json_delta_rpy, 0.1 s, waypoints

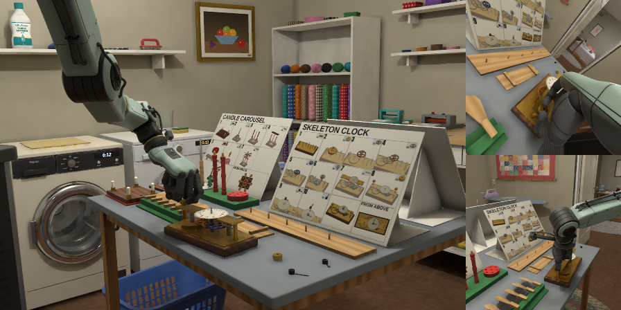R 567 96 77, 1 0 -100, -11 -99 0, 6, tips 22 38 127, 24 73 130, 8 54 76, -13 52 68. Base. Camera -456 -642 415, 86 49 -16, 49 -87 -3

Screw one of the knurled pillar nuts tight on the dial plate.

{"arm": {"position": {"x": 0.6, "y": 2.0, "z": -1.7}, "rotation": {"roll": 0.2, "pitch": 0.4, "yaw": -18.8}, "grip": 0.00, "thumb": {"thumb_x": 1.3, "thumb_y": 5.7, "thumb_z": -1.8}, "index": {"index_x": 1.1, "index_y": -8.2, "index_z": -3.4}, "middle": {"middle_x": 0.0, "middle_y": 0.0, "middle_z": -0.1}, "ring": {"ring_x": 0.0, "ring_y": 0.1, "ring_z": 0.0}}, "base": {"forward": 1.0, "left": 0.0, "turn_left": 0.1}}
